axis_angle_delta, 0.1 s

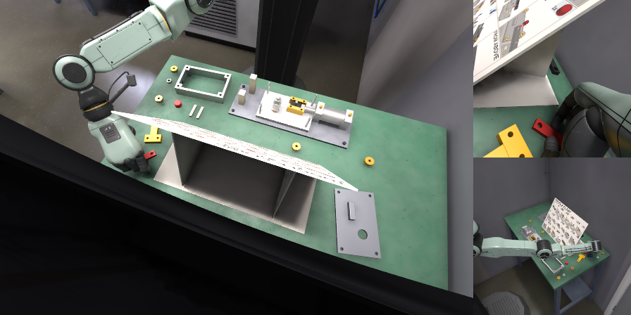R 818 -206 819, 2 2 -100, 69 73 2, 4, tips 22 38 128, 24 70 131, 8 52 82, -13 49 74. Base. Camera 964 136 1405, -37 -14 -92, -33 94 -1

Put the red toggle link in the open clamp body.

position: 0.0 0.0 -0.1; gripper: 0.0; thumb: 0.1 0.4 -0.2; index: 0.1 -0.6 -0.2; middle: 0.0 0.0 -0.4; ring: 0.0 0.1 -0.3
base: 0.0 0.0 0.0
